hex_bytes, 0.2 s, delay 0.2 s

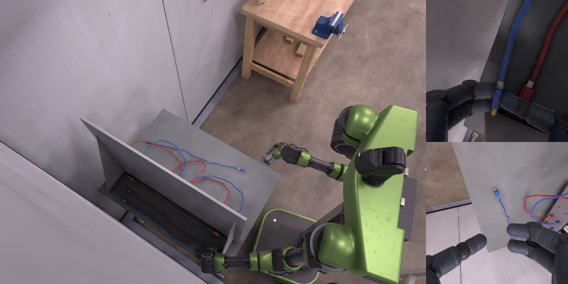R 238 1628 666, -58 81 8, -47 -26 -84, 24, tips 0 -21 130, 12 20 130, -12 20 131. L -71 1810 164, -11 99 -11, 27 14 95, 5, tips 0 11 126, 12 -10 131, -12 -13 130. Base. Camera 2692, -3 91 42, 100 3 0

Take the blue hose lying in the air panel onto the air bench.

800800800800800800CE5800800800800800800800800800800800800800800800FFF8008038128008037F4800800800800800800
